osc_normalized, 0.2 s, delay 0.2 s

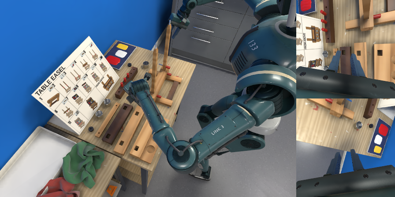R 498 -275 175, 30 30 -91, 79 46 41, 28. L 515 212 150, 31 -33 -89, -88 26 -40, 28. Base. Camera 248 690 921, 21 -53 -82, -92 -39 1

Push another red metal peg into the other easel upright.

[0.000, 0.000, 0.000, 0.000, 0.000, 0.000, 0.49, 0.115, -0.011, -0.011, -0.143, 0.086, 0.141, 0.50, 0.000, 0.000, 0.000]
